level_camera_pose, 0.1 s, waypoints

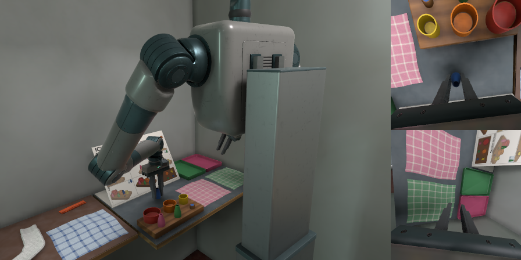R 135 490 1366, -31 90 31, -61 -44 66, 28. L -195 625 1123, 0 100 0, -71 0 -71, 29. Base. Camera 658, 0 26 97, 100 2 0
R534623592469590531439456566028 L451656531500600500429500429029 B500500500

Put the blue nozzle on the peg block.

R534623592469590531438456565028 L456644528500600500429500430025 B501500500
